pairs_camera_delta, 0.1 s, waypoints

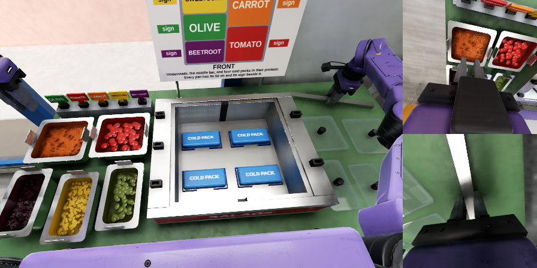R 521 -140 752, 0 53 85, 18 -83 52, 21. L -450 -75 479, 0 53 85, 100 -6 4, 18. Base. Head -4 58. Camera 1359, 0 -53 -85

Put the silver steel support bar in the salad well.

R: position x=+0 y=-20 z=-70 grip=-14 | L: position x=+0 y=+1 z=+0 rotation rx=+0.0 ry=-0.2 rz=+0.0 | base forward=+1 left=+0 turn_left=+0.0 | head pan=-0.1 tilt=-1.0
